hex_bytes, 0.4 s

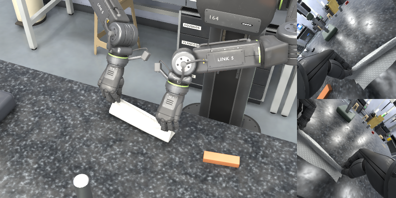R -100 768 794, 7 99 12, -48 14 -87, 0, tips 12 33 105, 18 41 105, 5 42 105, -11 38 102, -23 39 92. L 46 780 695, 7 99 12, 47 -14 87, 0, tips 13 -32 105, 18 -43 106, 4 -41 106, -11 -38 103, -23 -40 92. Camera 836, 0 70 72, 100 0 0

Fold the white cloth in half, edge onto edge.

7DE92C943800800800FE48008008008008008008008008008008008008008008008206F38E3800800800FFF800800800800800800800800800800800800800800800
